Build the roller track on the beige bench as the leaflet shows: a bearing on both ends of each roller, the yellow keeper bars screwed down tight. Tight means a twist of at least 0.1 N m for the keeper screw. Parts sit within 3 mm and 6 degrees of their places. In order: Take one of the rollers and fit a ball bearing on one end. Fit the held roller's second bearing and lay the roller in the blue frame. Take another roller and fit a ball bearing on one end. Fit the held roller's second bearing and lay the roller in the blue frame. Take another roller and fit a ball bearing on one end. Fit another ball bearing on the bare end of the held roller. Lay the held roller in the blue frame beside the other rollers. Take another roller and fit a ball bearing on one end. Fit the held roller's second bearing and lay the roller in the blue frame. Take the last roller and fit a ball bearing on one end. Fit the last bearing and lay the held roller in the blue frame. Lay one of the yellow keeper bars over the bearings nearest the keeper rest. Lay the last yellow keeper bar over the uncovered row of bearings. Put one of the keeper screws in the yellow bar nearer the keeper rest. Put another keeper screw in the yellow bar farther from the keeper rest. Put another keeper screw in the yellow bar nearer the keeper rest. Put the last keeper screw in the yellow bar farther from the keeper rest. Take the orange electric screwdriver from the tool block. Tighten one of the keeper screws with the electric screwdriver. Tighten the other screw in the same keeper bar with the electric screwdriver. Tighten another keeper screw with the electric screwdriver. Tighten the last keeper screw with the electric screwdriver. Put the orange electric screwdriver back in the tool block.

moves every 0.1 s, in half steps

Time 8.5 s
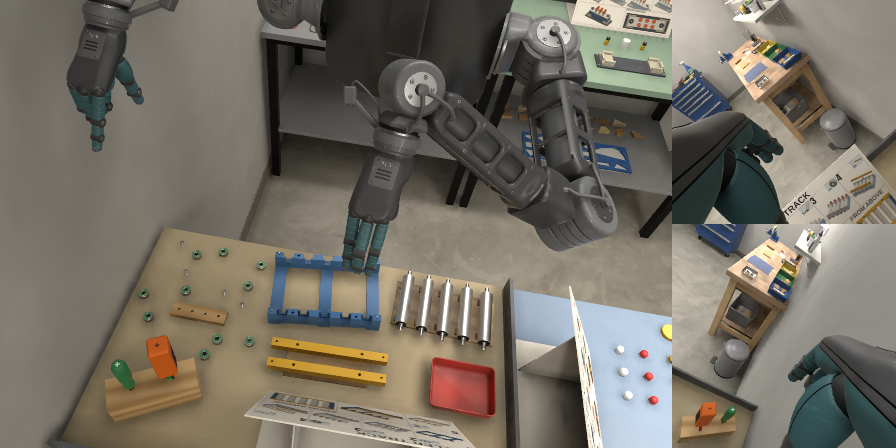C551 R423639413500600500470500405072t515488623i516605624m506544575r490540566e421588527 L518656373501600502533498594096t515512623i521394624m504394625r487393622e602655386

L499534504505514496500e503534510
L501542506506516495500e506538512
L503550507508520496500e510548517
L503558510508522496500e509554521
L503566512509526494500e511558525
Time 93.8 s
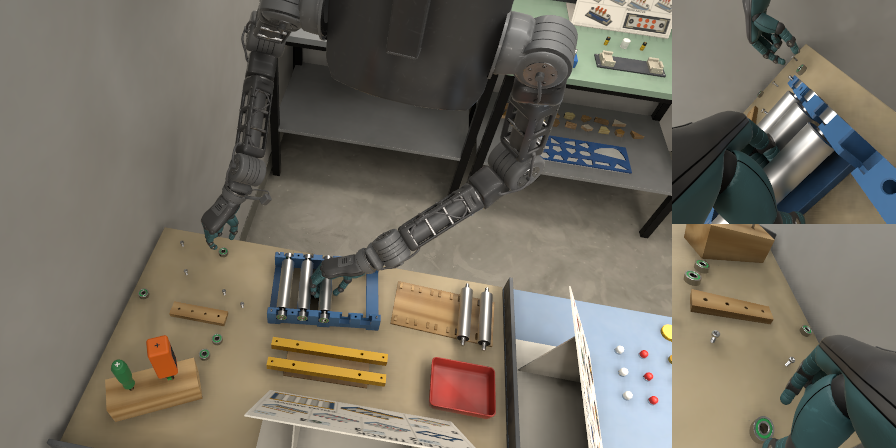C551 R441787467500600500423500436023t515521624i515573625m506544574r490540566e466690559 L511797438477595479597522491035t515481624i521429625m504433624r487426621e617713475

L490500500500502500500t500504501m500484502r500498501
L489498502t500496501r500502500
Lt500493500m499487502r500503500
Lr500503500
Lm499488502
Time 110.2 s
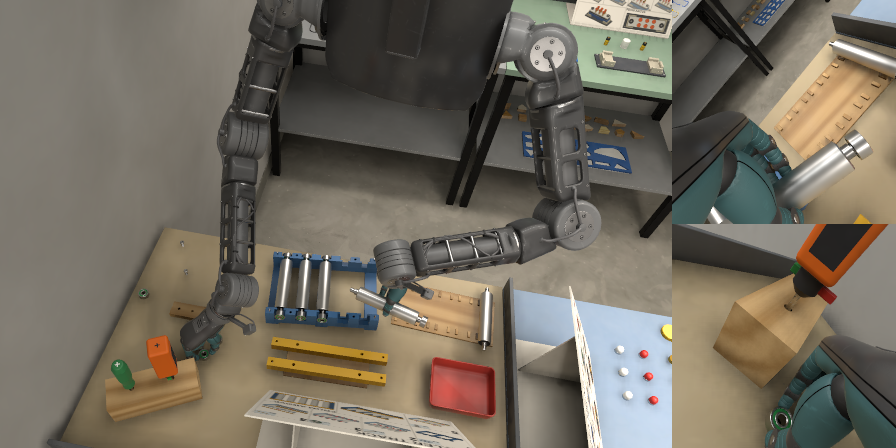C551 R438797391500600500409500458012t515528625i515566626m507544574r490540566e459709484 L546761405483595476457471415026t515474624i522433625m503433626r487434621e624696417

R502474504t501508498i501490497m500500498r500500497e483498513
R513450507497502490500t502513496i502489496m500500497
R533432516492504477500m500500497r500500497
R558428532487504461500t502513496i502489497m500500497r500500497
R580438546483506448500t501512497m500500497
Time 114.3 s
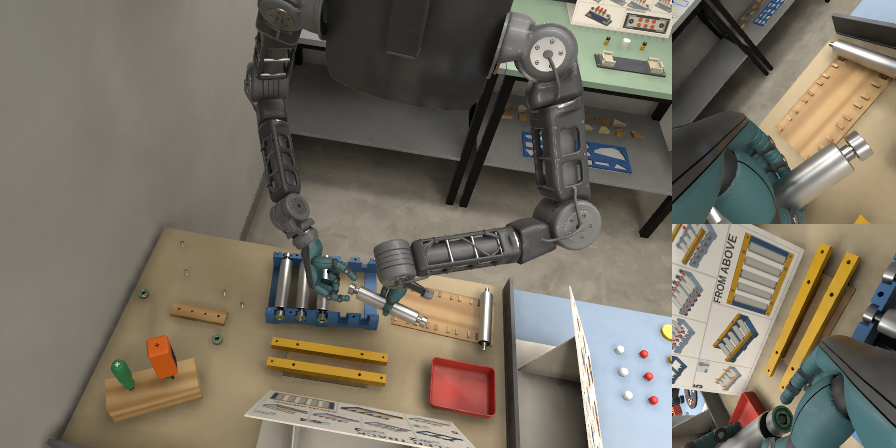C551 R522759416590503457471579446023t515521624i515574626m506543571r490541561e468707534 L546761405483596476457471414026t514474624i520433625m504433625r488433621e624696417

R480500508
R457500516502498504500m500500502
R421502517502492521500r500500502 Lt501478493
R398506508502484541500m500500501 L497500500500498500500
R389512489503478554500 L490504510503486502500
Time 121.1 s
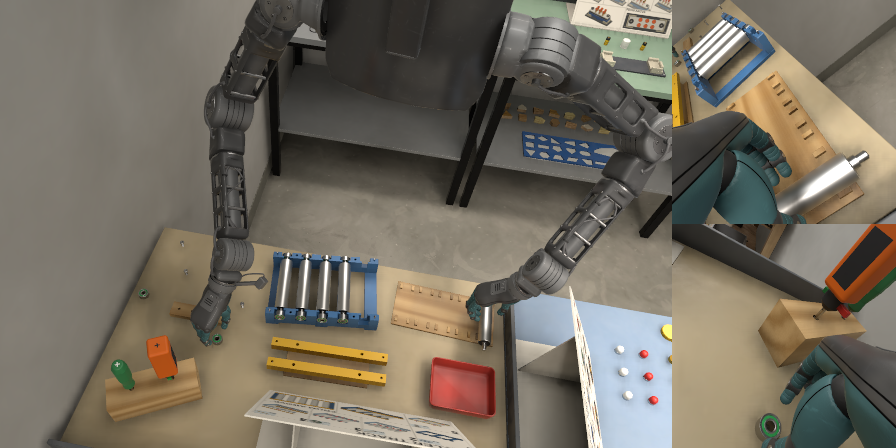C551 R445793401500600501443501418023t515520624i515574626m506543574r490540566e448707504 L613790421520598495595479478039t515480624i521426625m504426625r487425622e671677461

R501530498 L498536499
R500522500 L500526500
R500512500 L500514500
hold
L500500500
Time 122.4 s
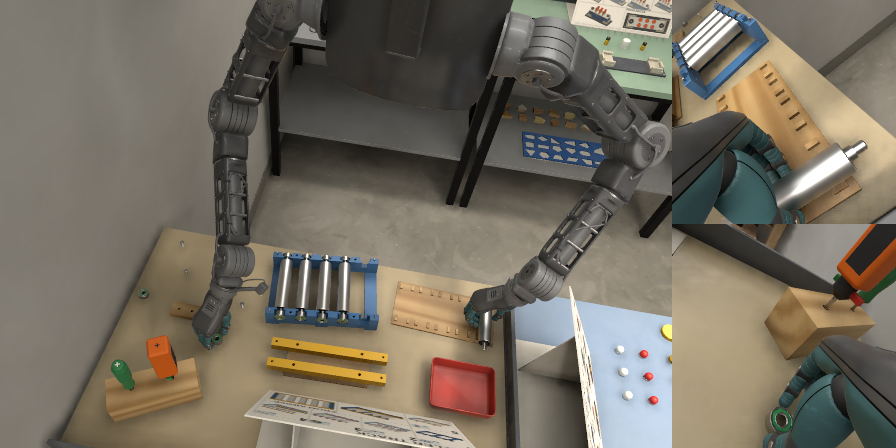C551 R445797401500600500443500418016t516525624i515569626m506543574r490540566e450708502 L613796420521598495595479478030t515476624i521430625m504431626r487431622e668681461

Rt499503500i500493499 Lt500501500i500504500r500501500
Rt499503500i500494500 Lt500495499i500501500m500502499r501501500
Rt500499500i500501500 Lt501486496i500505498m500505498r501503499
Rt501504499i501497499r500500499 Lt502478494i500510497m500507498
Rt501509498i501493497m500500497r500500497 Lt502477493i500511497m500508498r500504499
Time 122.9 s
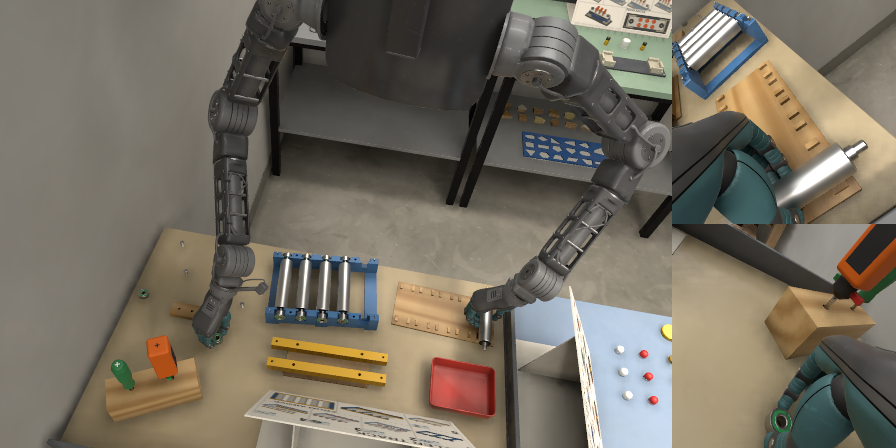C551 R445798401500600500443500418012t515527624i516565625m506543574r490540566e450708503 L613796420521598495595479478026t515474624i521432625m504432625r488432622e668681461

R500498500t501511497i501490497 L500496500i500511497
R502482501m500500497r500500497e486494505 L500482500
R506458502500502497500t501507499i501494499m500500497r500500497 L496462499500498500500r500504499
R524436508498508482500t500503500i500497500m500500497r500500497 L481436496498490499500
R547424517497516460500m500500497r500500497 L460418491500478497500
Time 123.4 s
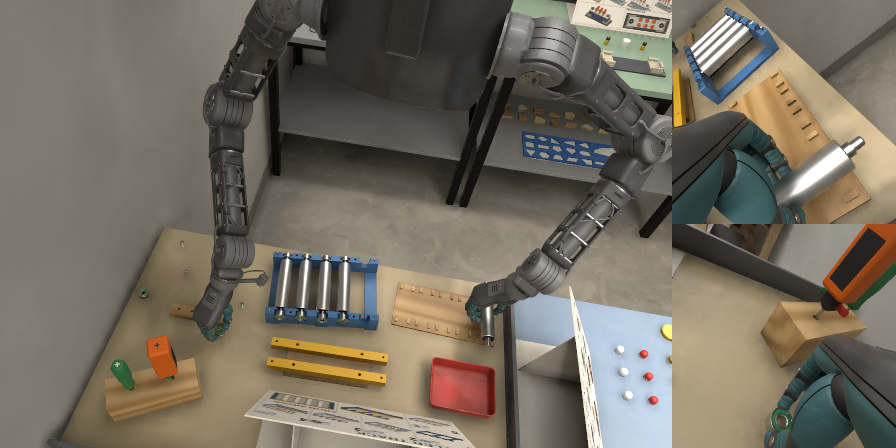C551 R448788402508600499440504420012t515528624i515564625m506543569r490540561e447706506 L611787420521598496596478482026t517474624i521432625m504433626r487433622e671677461

R570432526495520445500i500496499m500500497r500501498 L426420483501460498500e499502519
R581446531496524438500t500505499i501494498m500501498 L399436476502446497500e469548539
R584458534497524436500t500506498i501493498m500501498r500501499 L381452473502436497500
R583462533496524433500t500508498i501493498m500501498r500501498 L379460469502432497500
R582466530495524435500t501509498i501492498m500501498e503492547 L381464470502430497500t499479493i499512497
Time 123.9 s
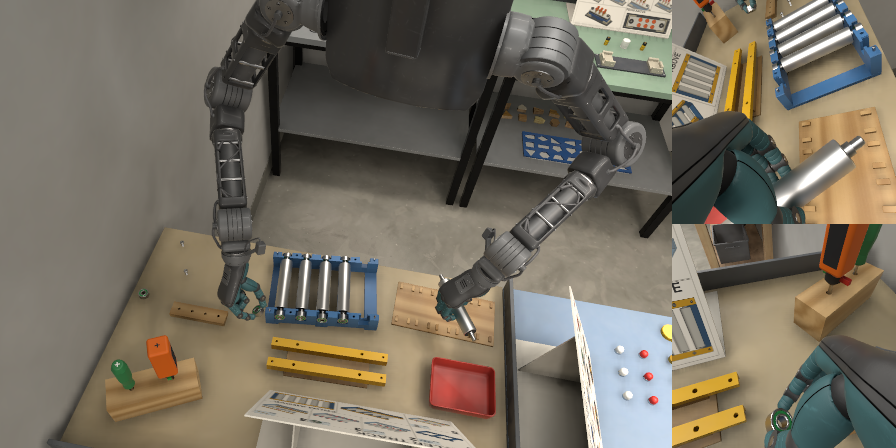C551 R468776409553584490436533431012t515527624i515564625m506544566r490541559e446704519 L587774415523597508594476524026t517474624i521432625m504433626r487433622e662689469

R579468530495524435500t501510498i501491498m500500498r500501498 L381466473501430496500
R581468531495524435500t501508498i501492498m500500498 L381466473501430496500
R583468533495524435500t501509498i502490497r500501499 L382466472501430496500e353578529
R587470533495526435500t501508498i502491497 L382466472502436497500
R593470532497524436500t501509498 L387468475502444497500e370546492
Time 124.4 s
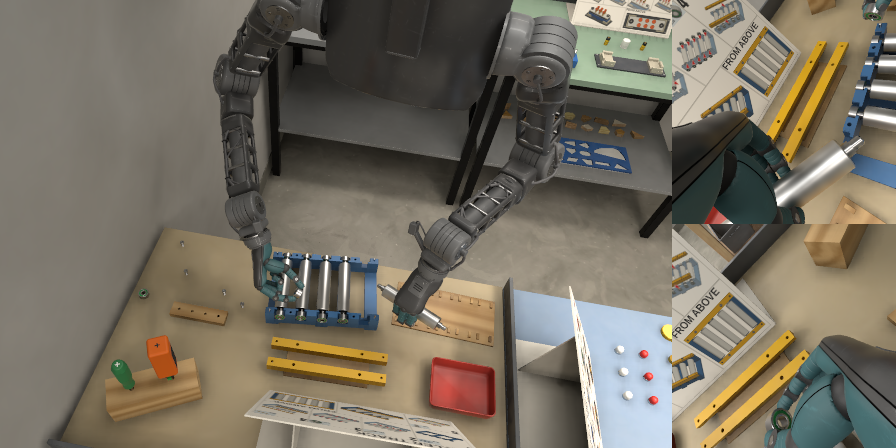C551 R493765417588538470452566443011t516528624i516563625m506545563r490543556e450702531 L554764408517596523559471575026t516473624i520432625m504433626r487433622e629710478

R602472527496524438500i501490497 L409474479500458497500e415528471
R604474516497522443500t500506499i500494499 L437480484500472497500e454514462
R589486503498516459500t500505499i500495499m500500501 L469490492500486500500e482506474
R564494490499508477500t500503499i500497499m500500502r500500501 L487496498e494502491
R533498489499502492500i501496499m500500503r500499502
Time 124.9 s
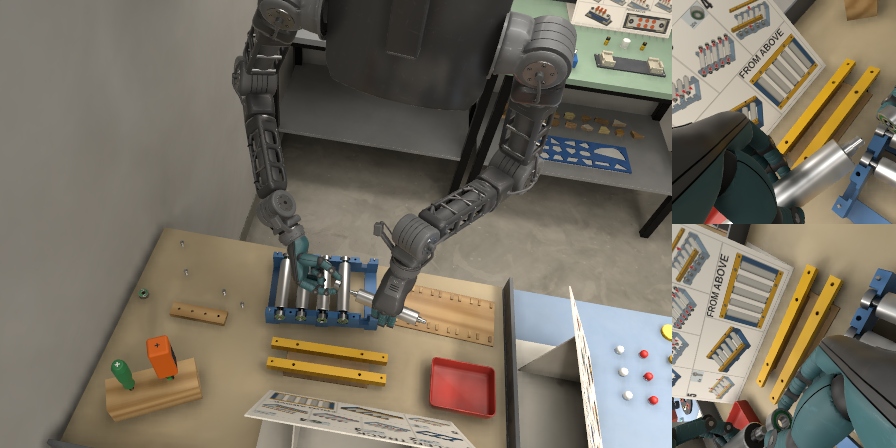C551 R514760418590504457471579446012t515528624i515564625m506545564r490543557e461705535 L542761406514596526545471585026t516473624i520432625m504433626r487433622e616714472

hold
R500502500t501504499i501495499r500499502 Lt498479494m501508497r501504499
hold
hold
hold
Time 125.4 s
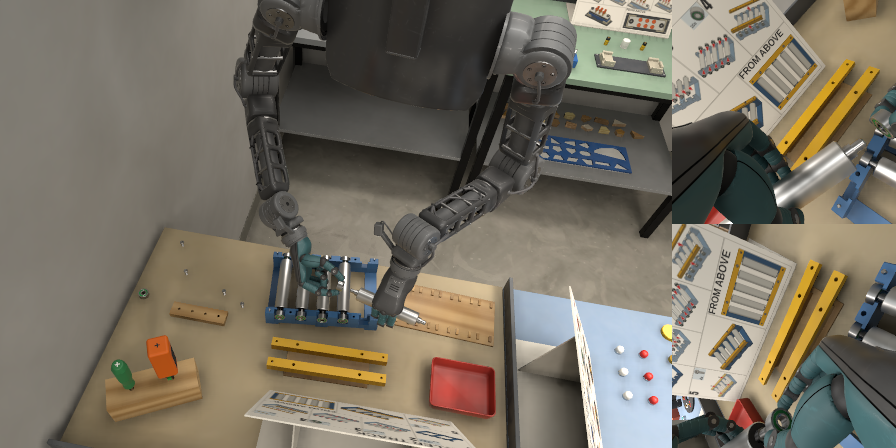C551 R515760418590504457471579446012t516528624i516564625m506545566r490542559e462705535 L542761406513596526545471585026t515474624i520433625m504433625r488433622e617714472

R510502493498500496500
R523504485496500495500
R526504484498500496500
R521502488
R516502492
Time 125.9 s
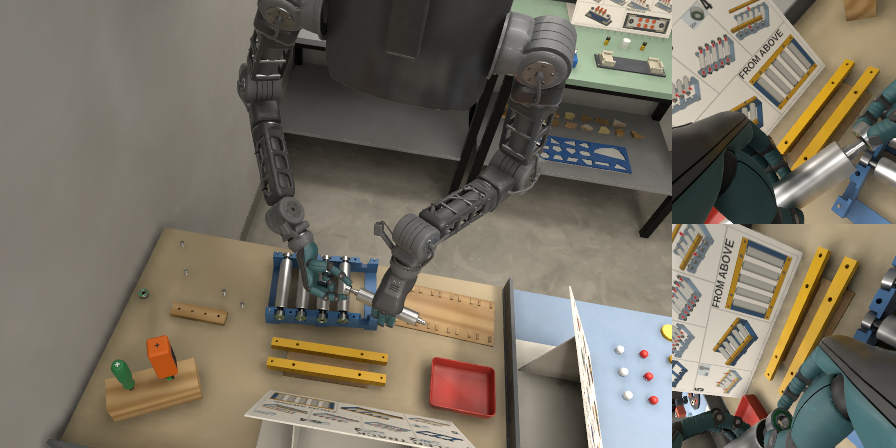C551 R519761415590501457473579445012t516528624i516564625m506545566r490542559e464707532 L542761406513596526545471584026t515474624i520433625m504433625r488433622e617714472

R515500493
R511500495
hold
Rt500504500m500499501 L497498500500500500500
Rt500505499i500494499
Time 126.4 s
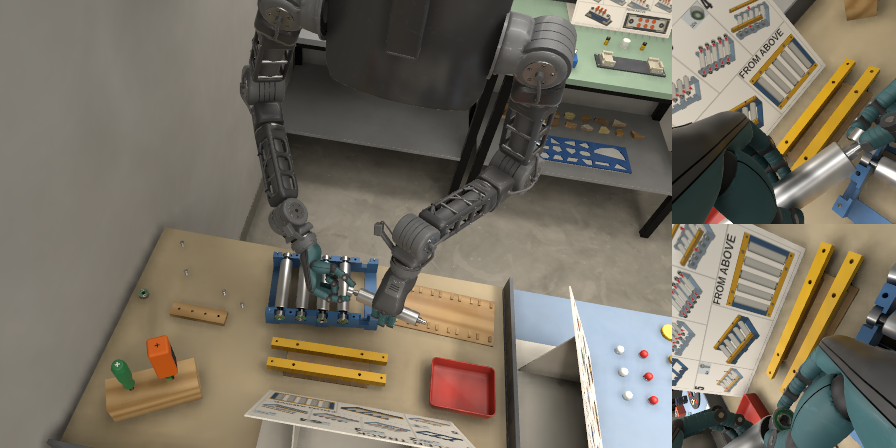C551 R521761415590501457473579445011t516528624i516564625m506544566r490542559e466708531 L543761406514596526545471585026t515474624i520433625m504433625r488433622e617714472

Rt500507499i501493498m500500499r500500499
R496498502t500508498i501492498m500501498r500501498 L500498500
R484500508t500509498i501491498
R475500511i501492498m500501498r500501498
R472500512t500504499i500496499m500500499
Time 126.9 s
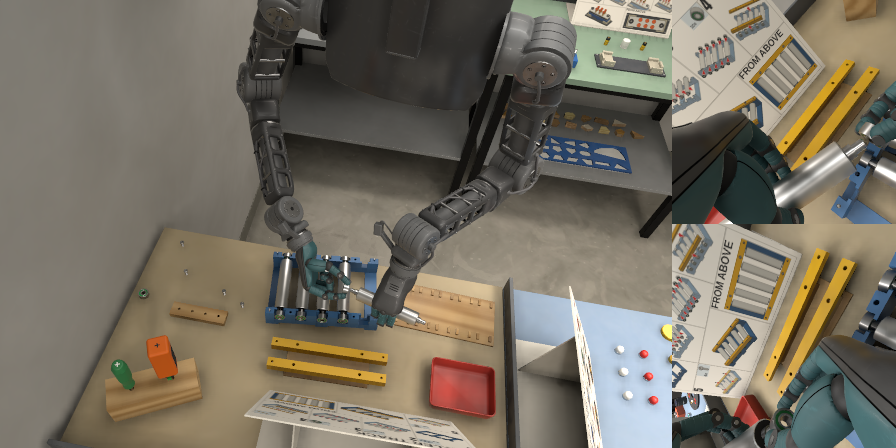C551 R518760416590501457473579445011t515529624i515563625m506545564r490543557e464707532 L542761406514596526545471585026t515474624i520433625m504433625r488433622e617714472

R480498508m500500501r500500501
R489500505m500499502r500499502
Rt501504499m500499502
Rm500500502
hold
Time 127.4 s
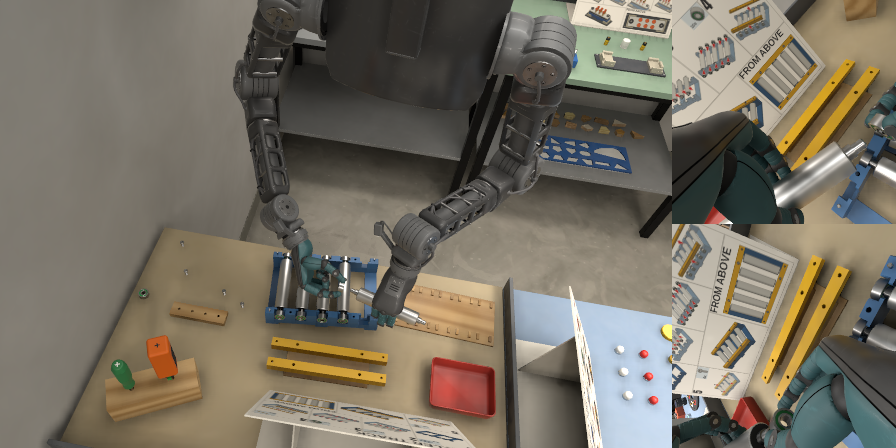C551 R516760417590501457473579445011t516528624i515564625m507544566r490542558e462706533 L542761406514596526545471585026t515474624i520433625m504433625r488433622e617714472

R500500500500502497500
R503500502496516492500
R506500505493530485500 Lt501478493i500511497m500507497
R510502507490534483500r500500501
R505502504492532484500
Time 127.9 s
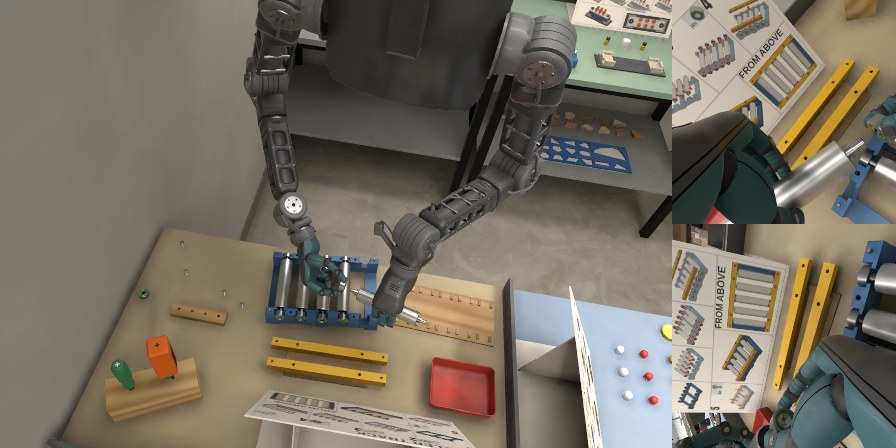C551 R517760417581490442471579446011t516528624i515564625m507544566r490542559e468706537 L543761406514596526545471585026t516474624i521433625m504433625r488433622e617714472

R502502501496520492500
hold
hold
hold
hold
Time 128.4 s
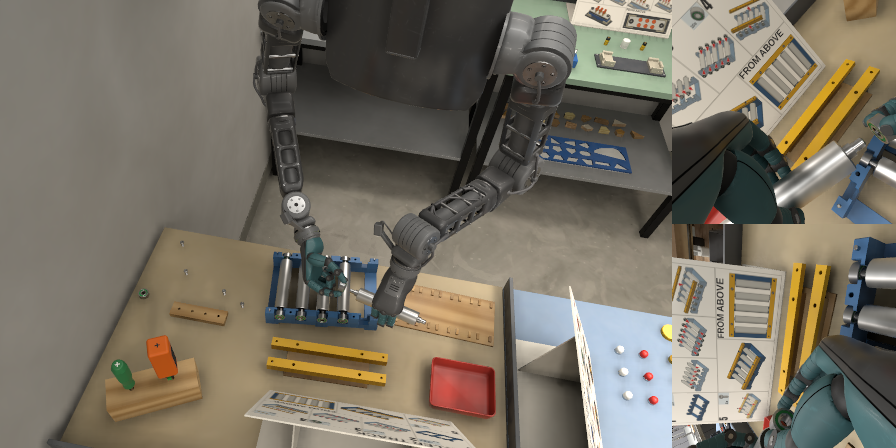C551 R517760417577488437469579447011t516528624i515564625m507544566r490542559e474706540 L543761406514596526545471585026t516474624i521433625m504433625r488433622e617714472

hold
R509500494498500499500
R520500490
R524500488
R519500491
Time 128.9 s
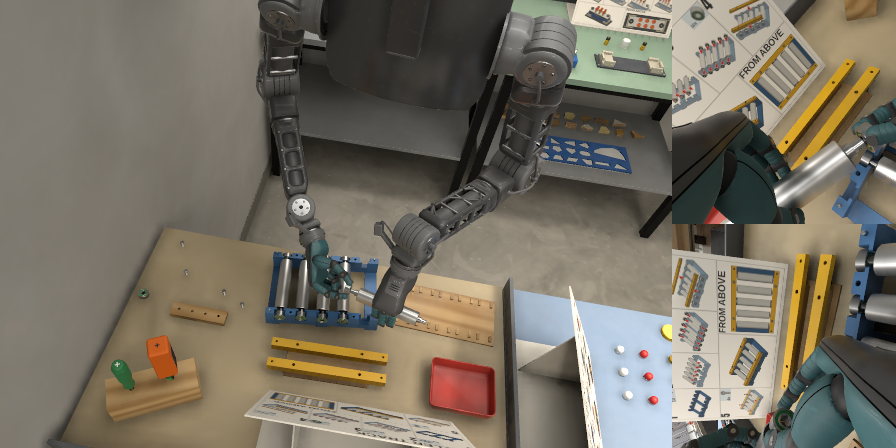C551 R520760415577487437470579447011t516528624i515564625m507544566r490542559e475707538 L543761406514596526545471585026t516474624i521433625m504433625r488433622e617714472

R513500492
R514500495
R508500496
hold
R500500500
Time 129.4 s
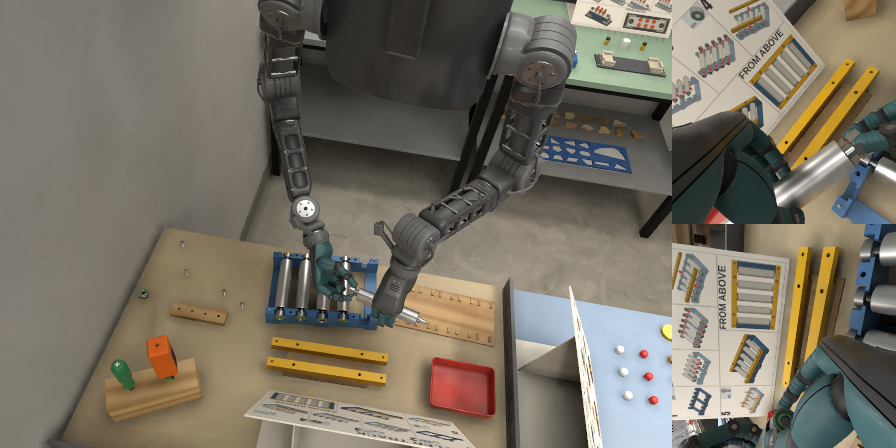C551 R522760414577487437470579447011t516528624i515564625m507544566r490542559e476707537 L542761406514596526545471585026t516474624i521433625m504433625r488433622e617714472

hold
hold
Rt500502500i500498500
Rt500499500i500499500
Rt500498500i500502500
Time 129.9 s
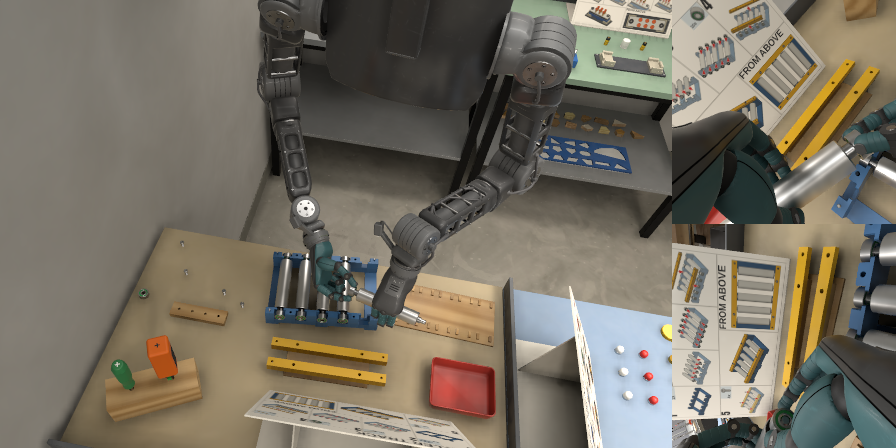C551 R522760414577487437470579447012t516527624i515565626m507544566r490542559e476707537 L542761406514596526545471585026t516474624i521433625m504433625r488433622e617714472

Rt500496500i500504500
Rt500493500i500509500m500500502r500499502
Rt500495500r500499504
Rm500500502r500499505 Lt499478494i500511497m501507498r499503499
Ri500501500m500499505r500499504
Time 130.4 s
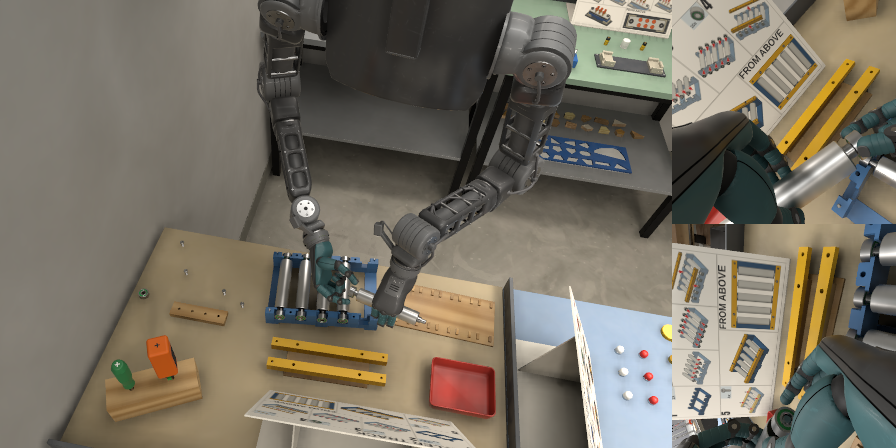C551 R522760414577487437470579447023t515521624i515574626m507544569r490541564e476707537 L543761406514596526545471585026t516474624i521433625m504433625r487433622e617714472

R489500505
R471500513m500500504
R452500519504498505500m500500502r500500501
R442500519508494516500e445482515
R435498515511490525500e469482519
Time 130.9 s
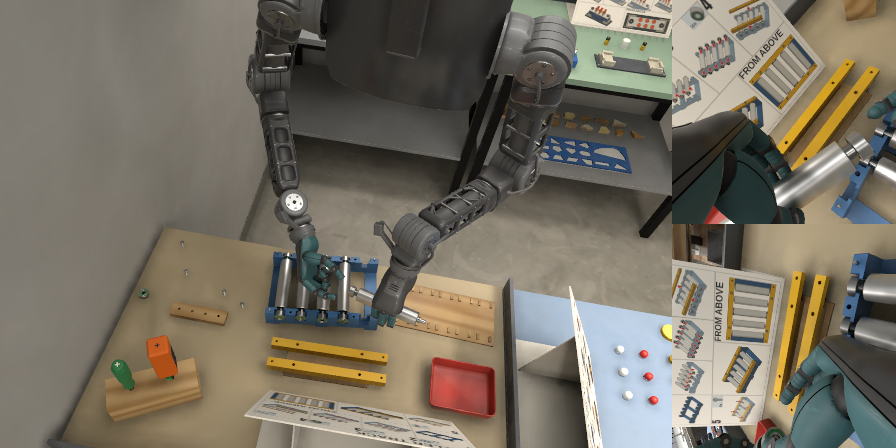C551 R512760418579495439465578449023t515521624i515573626m507543574r490540566e469705540 L542761406514596526545471585026t516474625i521433625m504433625r487433622e617714472

R432500515515486531500e500486524 L500500500500504500500
R419502516520482541500 L502500501500520500500
R403504511522480551500 L500498500500538500500
R398506508525478555500 L498498499500556500500
R402508506526476556500 L500498500500566500500
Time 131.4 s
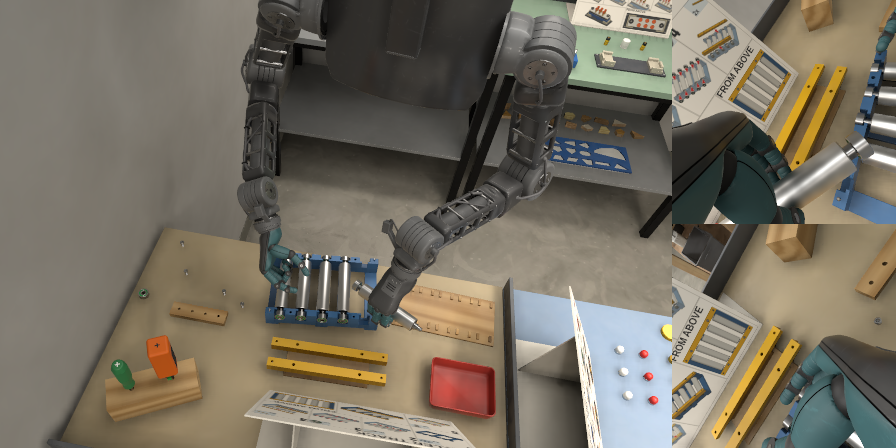C551 R490763422581537455444569455023t515521624i515573626m507543574r490540566e467702543 L543761406521596521567471568026t516474625i521433625m504433625r486433622e621713467

R403508504526476556500e468504477 L499498502500572500500
R403508504526476556500e467506471 L499498502500574500500
R403510504526476556500e456502466 L500498503500576500500
R400510504526476556500e445498463 L500498503500576500500
R398512505526476556500e444494462 L500498503500574500500
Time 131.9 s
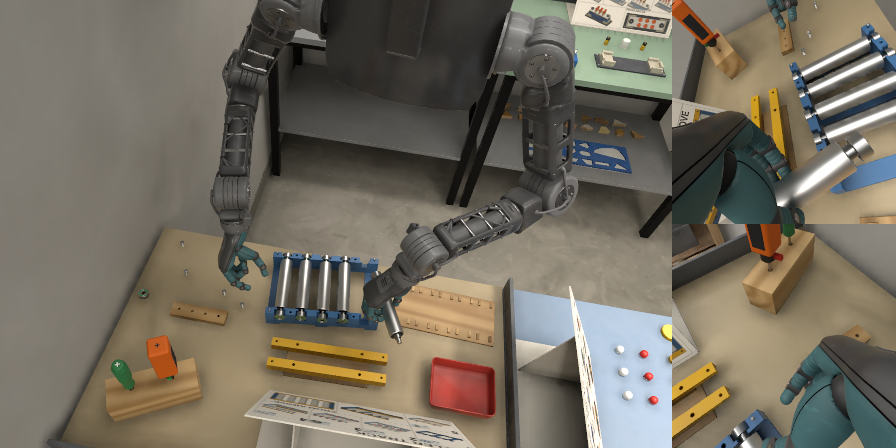C551 R464767425558580483424547455023t515521624i515573626m507543574r490540566e456703536 L543761406529596503595471513026t515474625i521433625m505433625r486433622e629710452

R396514507525476555500e445492463 L502500501501574498500
R391516507525478555500e447488464 L502498501501574498500
R387518510524478552500 L500498503500574500500
R385518508522480548500 L502498504502574501500
R385520508520482544500 L505498504503574500500
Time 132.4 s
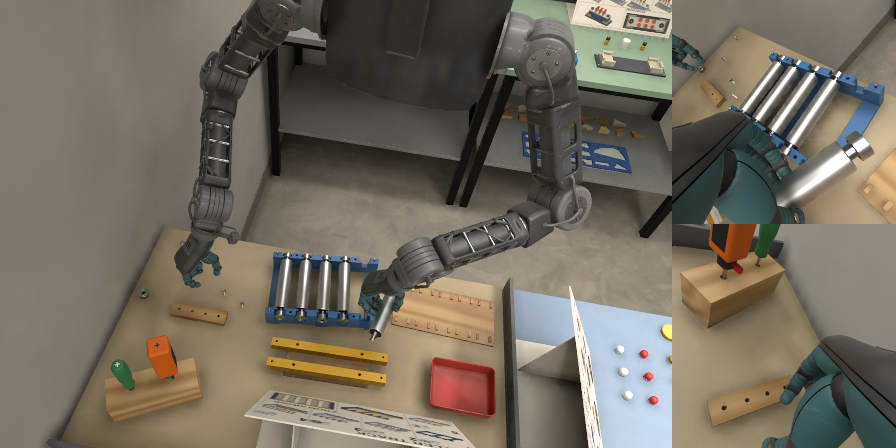C551 R437772428522597508418522448023t515521624i515573626m507543574r490540566e443700527 L544761406527595487586470458026t515474625i521433625m505433625r486433622e630705438

R387520510520484541500 L503498502501574498500
R384520510517484537500 L503498502500574500500
R383522512515486533500 L503500502500574500500e485490467
R386526511512488528500 L504498501500574500500
R396536511511490523500e480492473 L503498502500576500500
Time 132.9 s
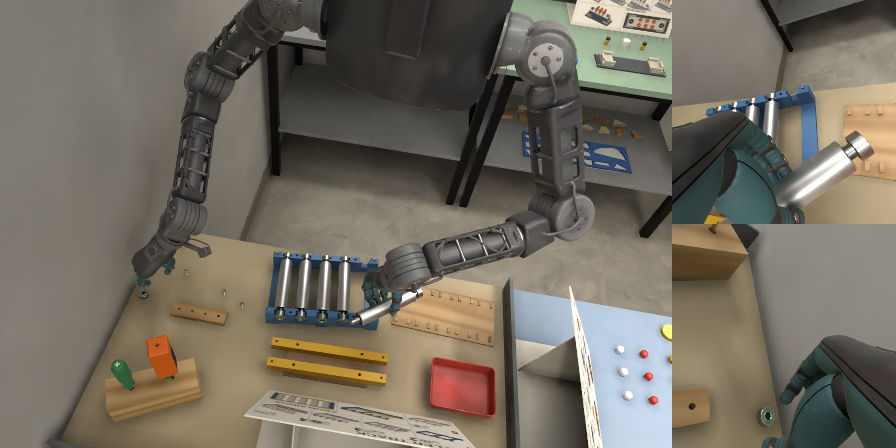C551 R404778431487596524421504439023t515521624i515573626m507543574r490540566e436697521 L544761406511596473537470412026t515474625i521433625m505433625r486433622e627702428

R414546509509492519500e489498470 L504498501500576500500
R450550504505496514500 L506500499501574498500
R482544502503498507500 L506498499501572498500
R500528500500498503500 L506498499500570500500
L506498499500566500500
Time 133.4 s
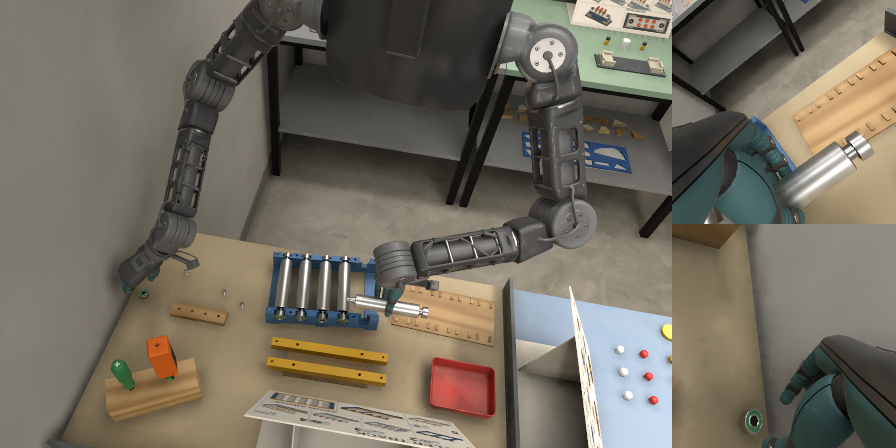C551 R394788432478594527423501436023t515521624i515573626m507543574r490540566e436698515 L545761406493596472477471407026t515474625i521433625m505433625r486433622e623698420

L503498500500552500500
L503498500500534500500
L501498498500516500500
L500500500
hold
hold
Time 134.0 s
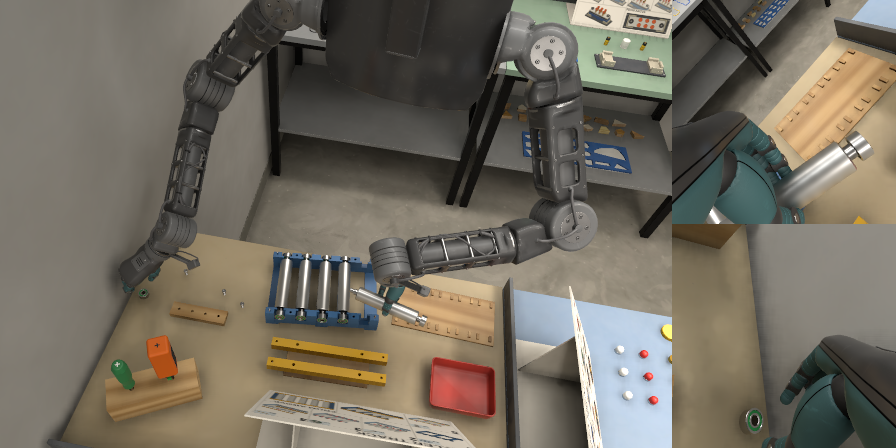C551 R394788432478594527423500436023t515521624i515573626m507543574r490540566e436698515 L545761406487596474457471414026t515474625i521433625m505433625r486433622e622696417

R500518497
R496534495
R498542496
R498536496
R500530500
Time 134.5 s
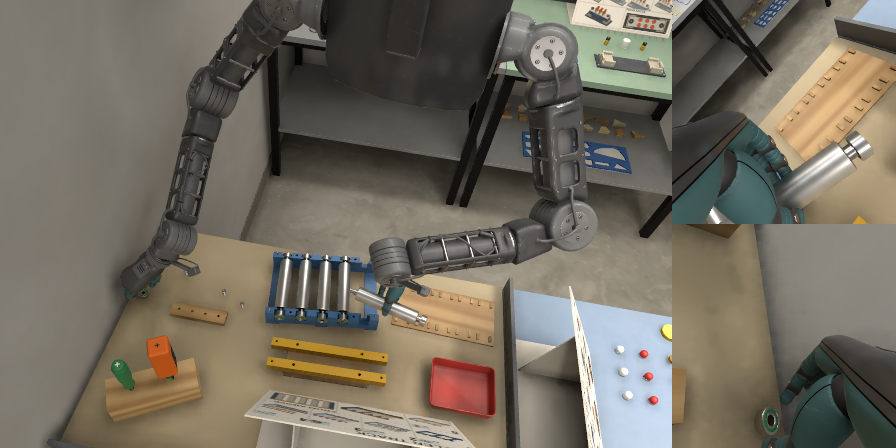C551 R394795432479594527423501436023t515521624i515573626m507543574r490540566e439701511 L545761406487596474458471414026t515474625i521433625m505433625r486433622e622696417

R500522500
R500512500
hold
hold
Rt499504500i500494500
hold
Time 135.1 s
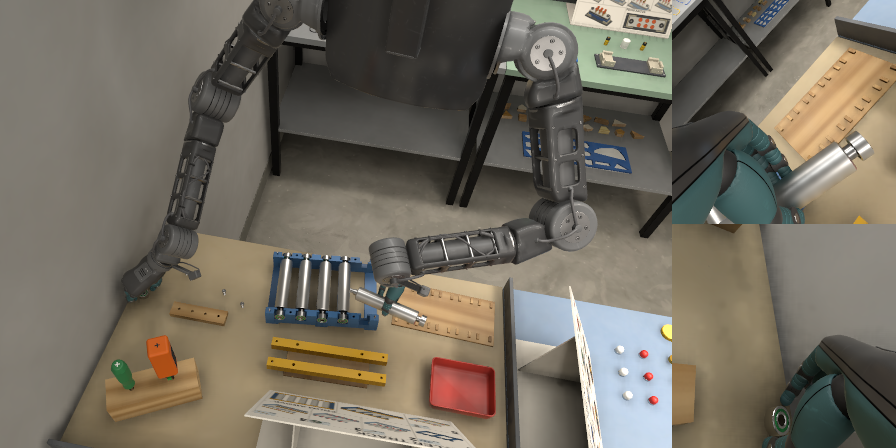C551 R394798431478594526423500436020t515523624i515571626m507543574r490540566e440702509 L545761406487596474458471414026t515474625i521433625m505433625r486433622e622696417

Ri500494500
Rt500504500i500493499 L502498501
Ri501493499
Rt500503500i501494500
Rt500499500i500499500 Lt498478493m500507498r501503499
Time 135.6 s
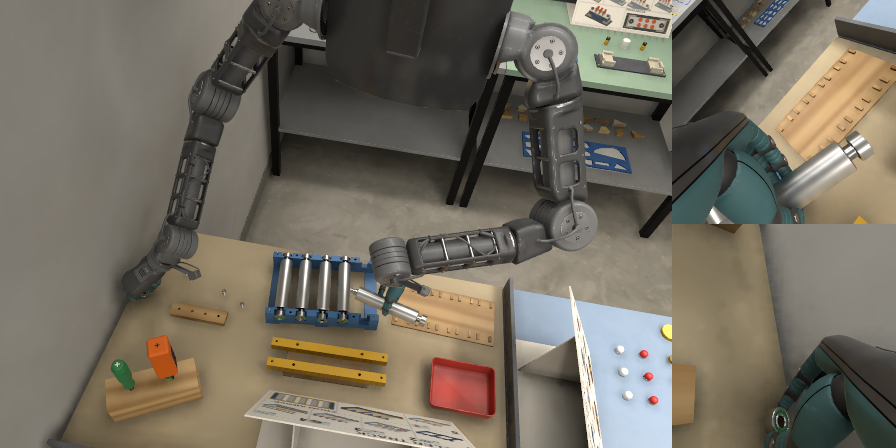C551 R394798431478594526423500436013t515526624i515565626m507543574r490540566e440702509 L545761406487596474458471414026t515474625i521433625m505433625r486433622e622696417

Rt501504499i501496499r500500499
Rt501509498i501492497m500500497r500500497
Rt501511498i502489497
R502498501t501510498m500500497r500500497
R502482501m500500497r500500497
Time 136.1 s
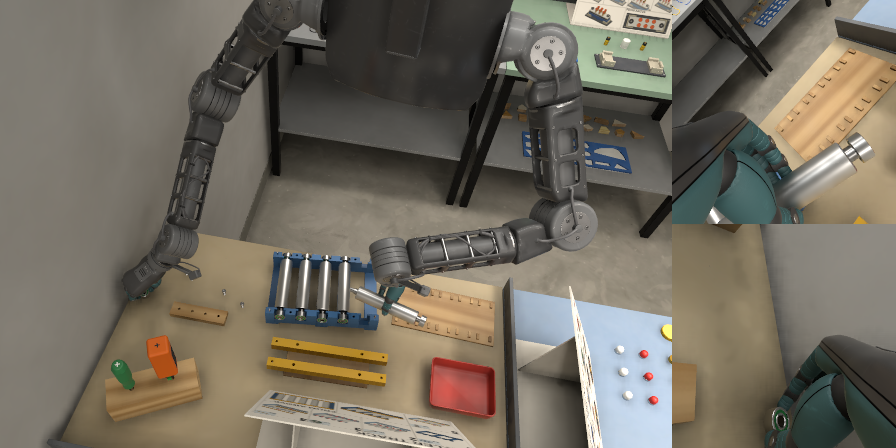C551 R394797432478594527423501436011t515528624i516564625m507543571r490540562e440702509 L545761406487596474458471414026t514474624i521433625m504433626r487433622e622696417

R506462499500500497500t501508498i501492498m500500497
R525440496498504489500t500505499i500496499m500500497r500500497
R554430494495506479500t500504499m500500497r500501498e476478540 Lt500478493
R584440494493508468500t500505499
R602456492493508463500t501506499i501494499m500501498r500501499
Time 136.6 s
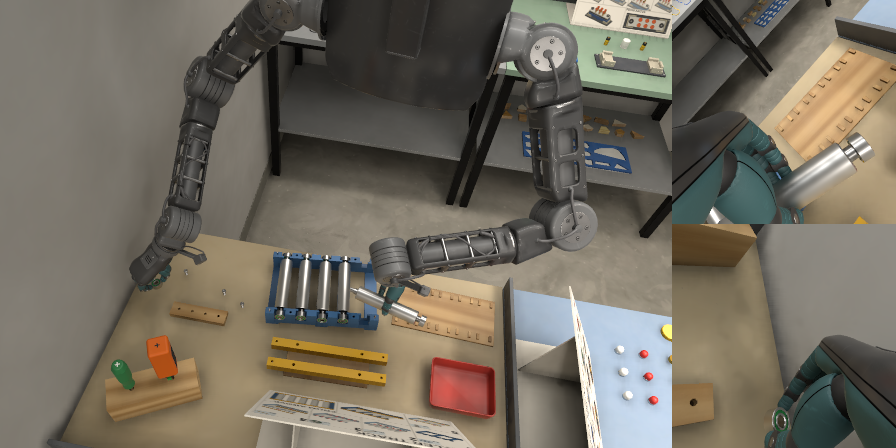C551 R407783431495597524421511439012t515527624i515564625m507544566r490541559e436698518 L545761406487596474458471414026t515474624i521433625m504433626r487433622e622696417

R613466490492510457500t501507498i501493498r500501499
R616470490493512455500t501508498i501491498m500501498r500501498
R612470492492512453500t501509498i501490497
R613472490491512451500t501511498i502490497m500500498r500501498e516506519
R612472492489512450500
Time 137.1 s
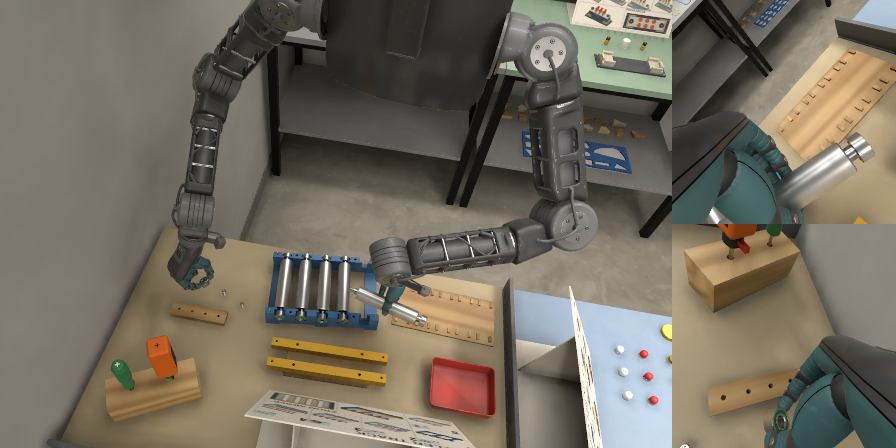C551 R437776428535593514425537445012t515528624i516563625m507545564r490543556e440699523 L545761406487596474458471414026t515474624i521433625m504433626r487433622e622696417

R612472492489512450500t501512497i502489497
R614474493490512449500i501489497
R615474492490512449500 Lt501478493
R615476492491514451500
R615476492491514451500
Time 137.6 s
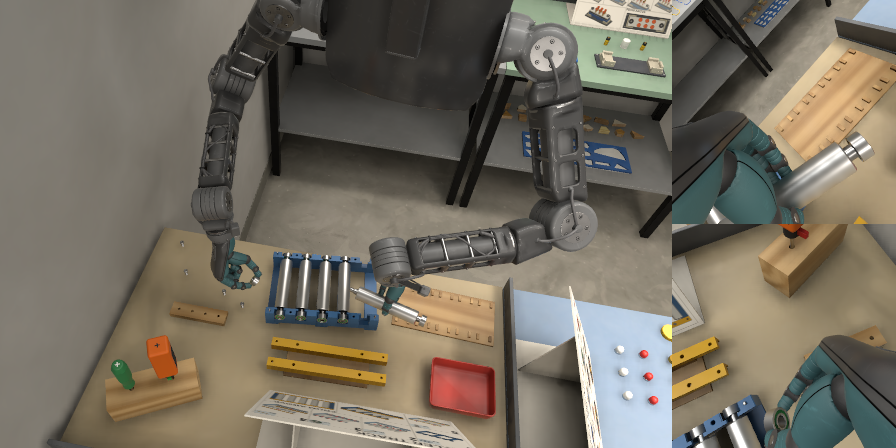C551 R468768425571570501441561448011t515528624i515564625m507545563r490543556e448702528 L545761406487596474458471414026t515474624i521433625m504433626r487433622e622696417

R615476494491512451500t500507498i501492498
R614474493490510453500t500506499i501493498
R616476493490510456500t500507499i501492498
R617478491492510460500t501504499i501495499m500500501r500500501
R614482486493510463500t501505499m500500502r500499502
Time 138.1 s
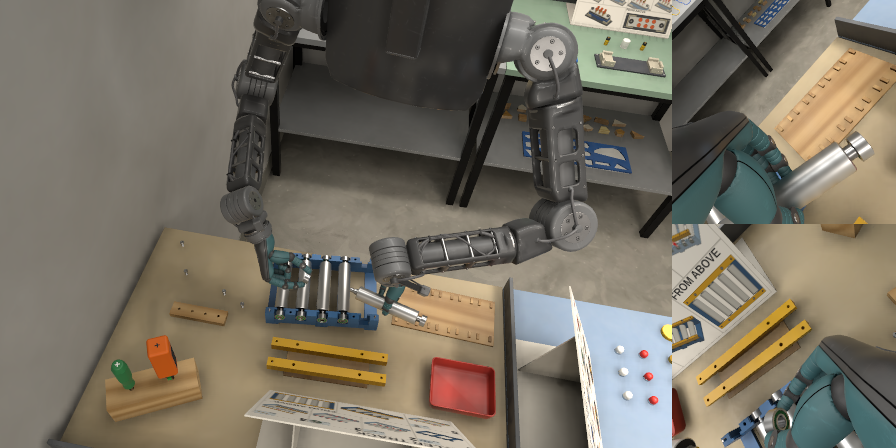C551 R498761423592538489463576447012t515527624i515564625m507545564r490543556e462707532 L545761406487596474458471414026t515474624i521433625m504433626r487433621e622696417

R605486482493508468500m500500503
R583494481496506478500r500499502
R557498482498504489500
R528500488
hold
